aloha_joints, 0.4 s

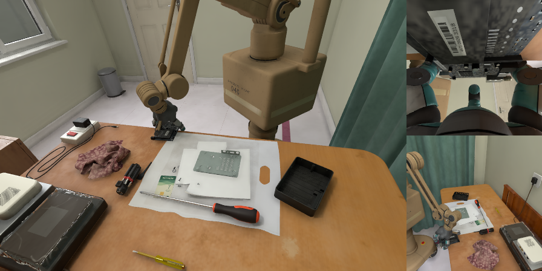R joints -5 68 153 -21 113 75, 537 -27 18, -36 -37 -86, 32 -91 26, 82, tips 0 -68 120, 55 32 119, -20 12 121. Torso joints 122. Camera 726 715 508, -32 -71 -62, -87 48 -10
[-0.090, 1.186, 2.678, -0.374, 1.974, 1.309, 0.62, 0.000, -0.068, 0.120, 0.055, 0.032, 0.119, -0.020, 0.012, 0.121, 0.122]

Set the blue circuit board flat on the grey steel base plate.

[-0.091, 1.186, 2.678, -0.374, 1.974, 1.309, 0.56, 0.000, -0.067, 0.119, 0.055, 0.032, 0.120, -0.012, 0.007, 0.122, 0.122]
